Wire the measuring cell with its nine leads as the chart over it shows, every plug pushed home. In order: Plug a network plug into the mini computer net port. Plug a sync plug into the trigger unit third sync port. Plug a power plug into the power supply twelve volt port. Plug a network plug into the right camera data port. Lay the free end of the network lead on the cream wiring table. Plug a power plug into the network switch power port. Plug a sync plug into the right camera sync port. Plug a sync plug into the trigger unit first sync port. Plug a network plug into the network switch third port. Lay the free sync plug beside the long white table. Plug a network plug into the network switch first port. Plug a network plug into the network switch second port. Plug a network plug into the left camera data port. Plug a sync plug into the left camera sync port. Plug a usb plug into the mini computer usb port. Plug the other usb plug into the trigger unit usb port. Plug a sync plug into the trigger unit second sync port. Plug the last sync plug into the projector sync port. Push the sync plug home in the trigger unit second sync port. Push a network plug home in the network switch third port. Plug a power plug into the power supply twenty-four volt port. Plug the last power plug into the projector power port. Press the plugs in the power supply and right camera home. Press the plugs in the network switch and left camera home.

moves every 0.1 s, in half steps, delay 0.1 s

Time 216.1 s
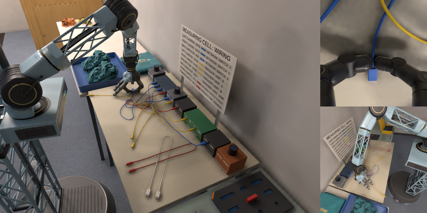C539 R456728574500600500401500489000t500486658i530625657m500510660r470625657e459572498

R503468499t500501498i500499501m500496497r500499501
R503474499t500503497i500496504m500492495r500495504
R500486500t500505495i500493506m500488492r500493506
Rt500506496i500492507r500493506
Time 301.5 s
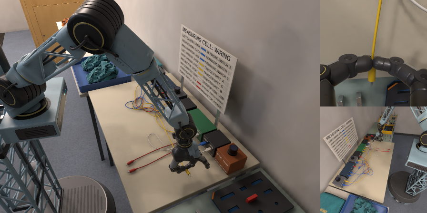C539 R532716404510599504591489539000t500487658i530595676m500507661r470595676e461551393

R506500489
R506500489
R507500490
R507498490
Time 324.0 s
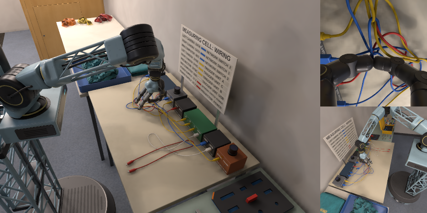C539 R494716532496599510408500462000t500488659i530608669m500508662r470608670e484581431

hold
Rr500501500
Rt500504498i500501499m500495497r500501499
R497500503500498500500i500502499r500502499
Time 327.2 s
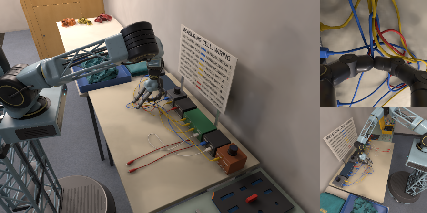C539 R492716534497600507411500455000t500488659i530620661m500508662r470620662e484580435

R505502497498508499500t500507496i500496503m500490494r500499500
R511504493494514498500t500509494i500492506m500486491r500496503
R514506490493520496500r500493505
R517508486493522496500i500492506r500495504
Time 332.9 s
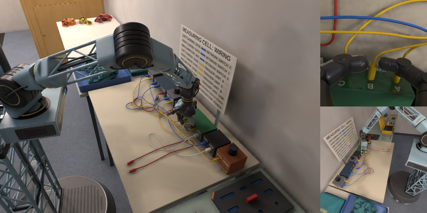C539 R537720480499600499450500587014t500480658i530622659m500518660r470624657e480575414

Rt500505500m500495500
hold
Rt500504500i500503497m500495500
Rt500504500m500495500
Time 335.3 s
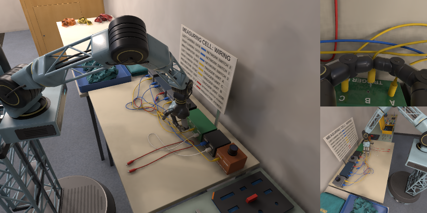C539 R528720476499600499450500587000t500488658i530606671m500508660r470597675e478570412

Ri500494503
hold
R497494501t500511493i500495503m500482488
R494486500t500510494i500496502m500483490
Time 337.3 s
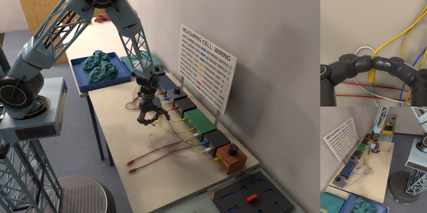C539 R489710477504600504585495552000t500488658i530594676m500508661r470595676e454535443

R455504524499562497500
R455504524499562497500
R454504525499564497500
R456506528499564497500
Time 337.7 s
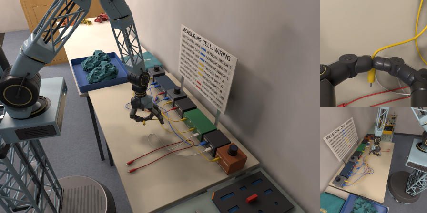C539 R480711482507600501599493509000t500488658i530594676m500508661r470595676e446532462

R458508533499564497500
R459510537499566497500
R459512544499572497500
R462512549496576499500
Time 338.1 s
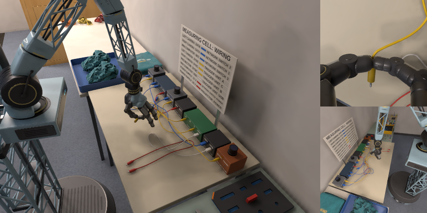C539 R471713488508600497592491463000t500488658i530594676m500508661r470595676e438532479

R464514554496578499500e455518584
R466514556496578499500
R466516554496574499500
R471518554496566499500
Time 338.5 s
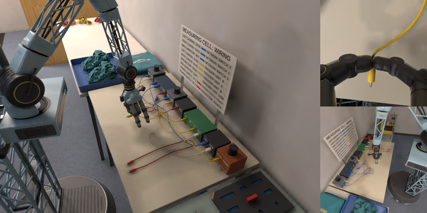C539 R463716498506599491559490420000t500488658i530594676m500508661r470595676e428536496

R472526548499550497500
R477534541499532497500
R483538528500516500500
R491538516
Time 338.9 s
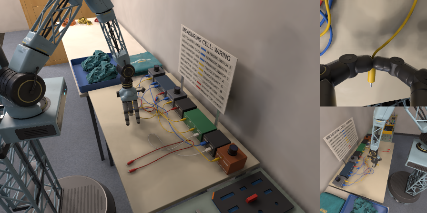C539 R457721508503599488525488404000t500488658i530594676m500508661r470595676e421542509

R496530505
R498522499500500500500
R500510500t500505496i500506497m500491494r500505498
Rt500499498i500519490m500500497r500518490
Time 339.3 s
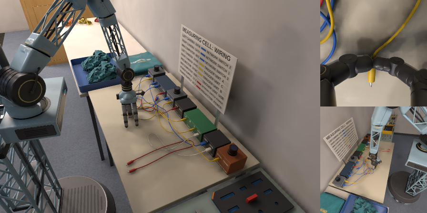C539 R456727510502599488522487403000t500488658i530594676m500508661r470595676e424547513

Rt500494500i500521488m500508499r500522487
Rt500493500i500516490m500510500r500521486
R500500500t500493501i500514490m500510501r500515488
Rt500496500i500511491m500505501
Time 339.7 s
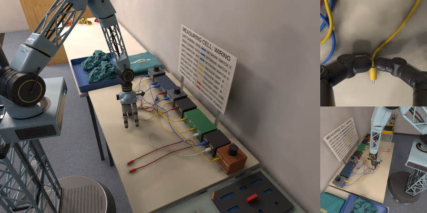C539 R456728510502599488522487403006t500484658i530614666m500513659r470616664e424548513

Rt500499500
hold
R500494500t500499500m500501500
R501486498
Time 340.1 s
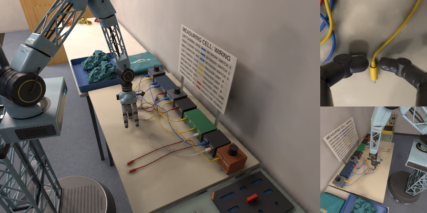C539 R456728510502599488522487403014t500480658i530624658m500518660r470624657e424548513

R501472498506500502500t500496500m500504500
R501460498512500502500t500493500m500507500
R501456496518500504500t500492500m500508500
R499464497517500505500
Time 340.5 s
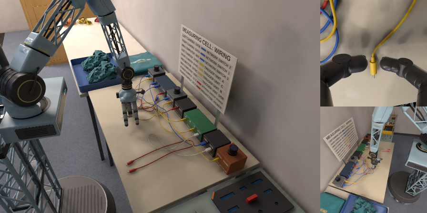C539 R456723510502600491522491403020t500478658i530624657m500521660r470624657e425542507

R501478498511500504500m500503500
hold
R500498500502500501500
R500500500
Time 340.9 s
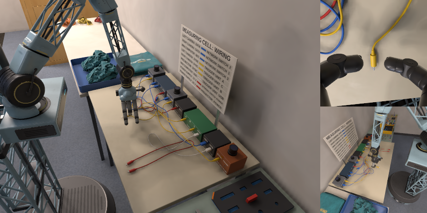C539 R456718510500600499522499403031t500472657i530624657m500527660r470624657e430537496

hold
R498498499
R499494502
R500488500500490500500
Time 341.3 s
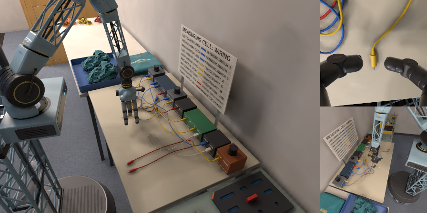C539 R456718510500600500522500403031t500472657i530624657m500527660r470624657e430537495

R500484500500476500500
R502482501500456500500
R506480502500436500500
R510482503500424500500
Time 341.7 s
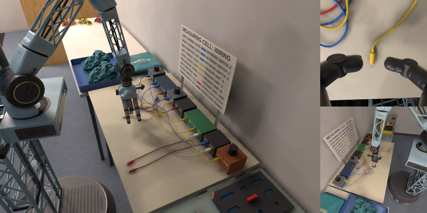C539 R456715510500600500538500407031t500472657i530624657m500527660r470624657e429534493

R511484504500420500500
R513488504500418500500
R515488505500418500500e525496462
R517490507500418500500e529498461
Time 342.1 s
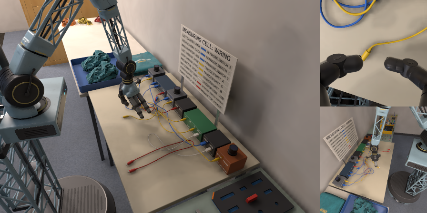C539 R458711511500600500581500442031t500472657i530624657m500527660r470624657e431532488

R518492508502418501500e528500463
R518494508500418500500e527502467
R517494507500418500500e530504465
R518494508500418500500e530506463
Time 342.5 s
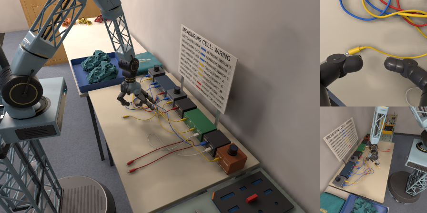C539 R462710513501600500600499498031t500472657i530624657m500527660r470624657e436532481

R519496506500418500500e533508462
R518498508500420500500e535510461
R518496508500420500500e535512461
R520498509502418501500e535514461
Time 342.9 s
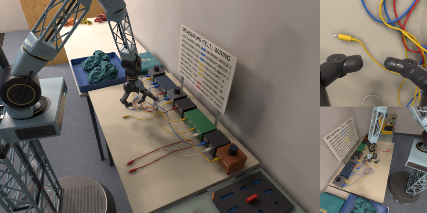C539 R466709514501600500584499554031t500472657i530624657m500527660r470624657e443534474

R520498509501418503500e536516459
R518500508500418500500e538520460
R518500508500418500500e539522458
R519500506500418500500e537522457
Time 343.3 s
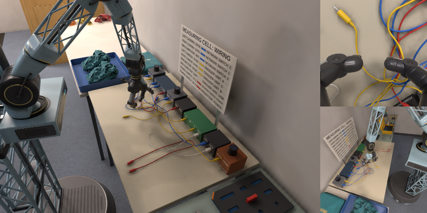C539 R470708516500600500540500592031t500472657i530624657m500527660r470624657e450537465

R521498507500420500500e537524457
R520498509500420500500
R518498508500418500500
R518500508502418501500
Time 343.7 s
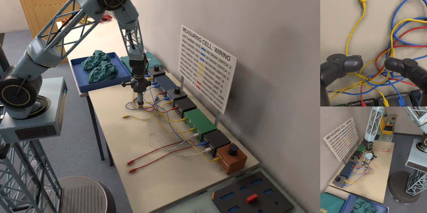C539 R474708518500600500483500598031t500472657i530624657m500527660r470624657e458542457

R520500509502418501500
R519500506500418500500
R518500508501418498500
R518500508501418498500
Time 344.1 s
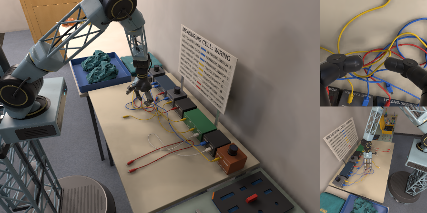C539 R478708519499600500431499572031t500472657i530624657m500527660r470624657e465548449

R518500508500418500500e532538464
R520500509500418500500e530540463
R520500509500420500500e527538467
R517500507501426498500e521532473
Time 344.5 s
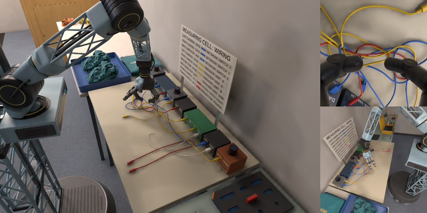C539 R482708521500600500402499521031t500472657i530624657m500527660r470624657e471555442

R518498510503436499500
R518500508500456500500
R521498507500474500500
R518498510500488500500
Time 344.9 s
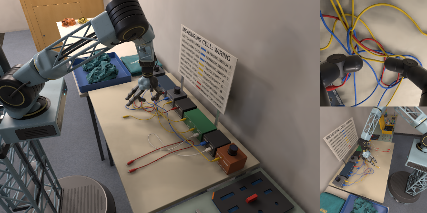C539 R486708523500600500403500476031t500472657i530624657m500527660r470624657e475561437

R518498508
R515500507
R513500506
R509500505
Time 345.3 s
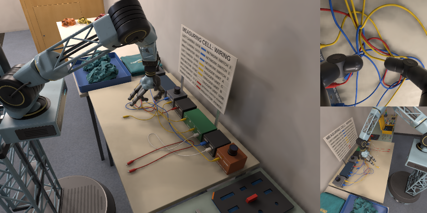C539 R489708524499600500404499471031t500472657i530624657m500527660r470624657e476563437

R508500502
hold
hold
hold
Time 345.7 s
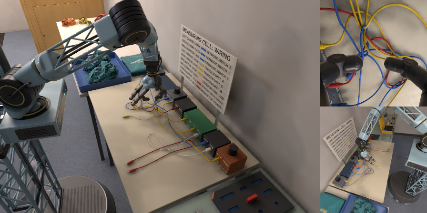C539 R491708525499600500404500471031t500472657i530624657m500527660r470624657e476564437

R504502501t500504501m500497500
R507506504t500507501m500493500
R515512507501502498500t500506500m500495500
R518516508m500495500
R520518509501504498500t500503500m500495500
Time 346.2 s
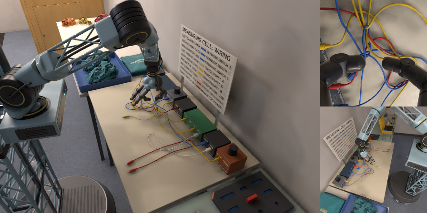C539 R492709526500600501404500471022t500476658i530624657m500522660r470624657e477565438

R520518509501504498500t500502500m500495500
R517518507t500503500
R509518505501502498500t500499499m500499499
R504514501t500502498i500498502m500496498r500499502
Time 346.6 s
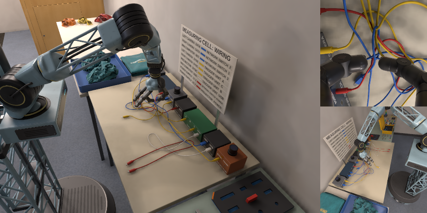C539 R496713528501600501404501474015t500479658i530624657m500517660r470624657e478569440

R502508501t500501500i500501500m500499500r500501500
R502504501501500498500t500501500m500499500
Rt500503499i500498502m500496498r500496503
Rt500500501i500499500m500500501r500499500
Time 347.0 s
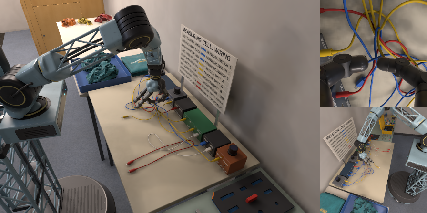C539 R497715528502600501403502474012t500480658i530625657m500515660r470625656e479570442

Rt500501501i500501499m500502501r500501499
Rt500501501
Rt500501500r500505496
Rr500504496
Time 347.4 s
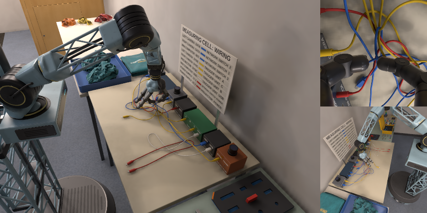C539 R497715528502600501403502474011t500481658i530622660m500516660r470621660e479570442

R498498499r500502498
R495498503499494502500
R490498505499488502500
R489502507499488504500
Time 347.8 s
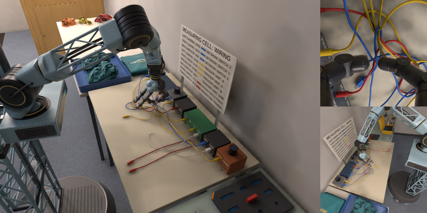C539 R497715528502600501404502473012t500481658i530623658m500516660r470624657e479570442

R489504507499490502500
R494510505499494502500
R497516501e508516500
R500518500e508516500
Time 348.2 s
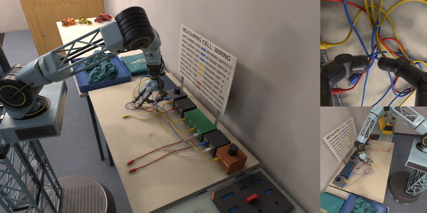C539 R495716529500600501406500466012t500481658i530623658m500516660r470625657e480571442

R500516500e506512502
R498508499
hold
hold
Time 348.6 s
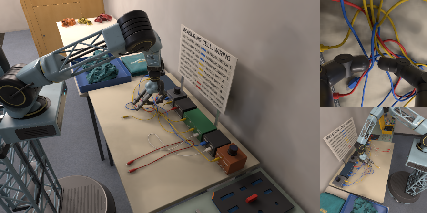C539 R495719530500600500406500466012t500481658i530623658m500516660r470625657e481574442

hold
Rt500504500m500496500
Rt500505500m500495500
Rt500505500m500495500
Rt500504500m500495500
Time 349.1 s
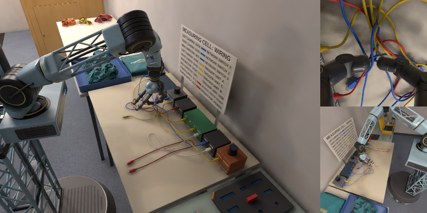C539 R495719529500600500406500466007t500484658i530623658m500514660r470625657e481574442

Rt500504500m500495500
Rt500504500m500495500
R500498500t500504500m500495500
R500496500t500505499m500494499
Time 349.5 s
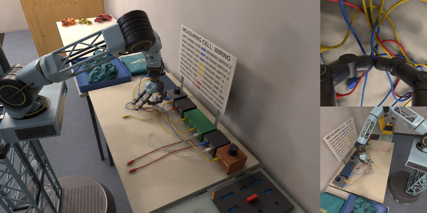C539 R495719529500600500406500466000t500487659i530623658m500510661r470625657e481574442

R500490500t500501499m500498499
R500486500t500504497i500500499m500493496r500498502
R500486500t500507495i500496503m500488493r500493506
Rt500509494i500492506m500486491
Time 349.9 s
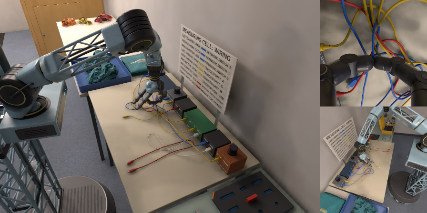C539 R495717529500600500406500466000t500488659i530623659m500509662r470625657e480573442

Ri500492506r500493506
Ri500495504r500492506
Ri500498501r500492506
Rr500492506
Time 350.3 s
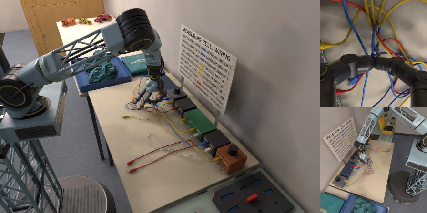C539 R495716529500600500406500466000t500489659i530609670m500508661r470617664e480572442

R499500502i500499500r500492505
R498496506504498501500i500495503
R500494508506498502500i500493504r500497502
R500494508506498502500i500493504r500496502
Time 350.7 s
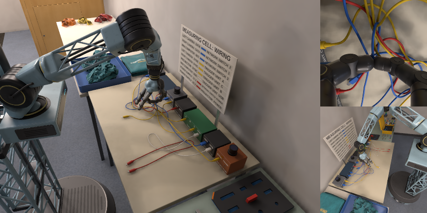C539 R494716530499600501406500466000t500489659i530608670m500508661r470606671e480572442

R499496510506498502500r500495503
R498494512506496502500i500496502r500497502
R499494510506496502500r500497501
R499494510508498502500i500497501
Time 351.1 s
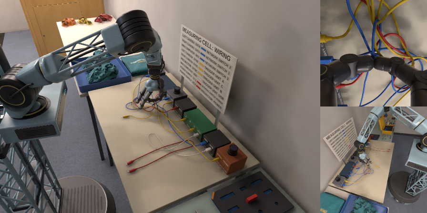C539 R494715532498600505407500464000t500489659i530601674m500508661r470602673e481573440

R499496510508498502500i500497501r500499500
R499494510506498502500i500497501r500497501
R498494512505498504500i500497501r500496502
R498494514505498504500
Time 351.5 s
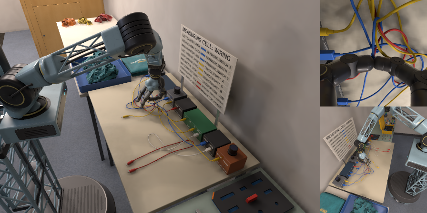C539 R494714534497599510407500462000t500489659i530597675m500508661r470600674e481574437

R498496512r500496502
R497494510504498501500
R496494511
R500494508
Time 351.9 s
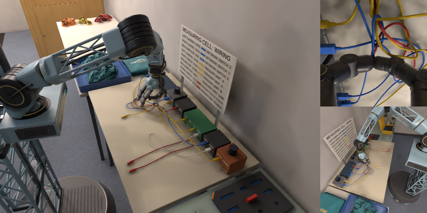C539 R494713537495599512408500461000t500489659i530595676m500508661r470595676e482575436

R499492510
R499490510
R501490509
R501492509
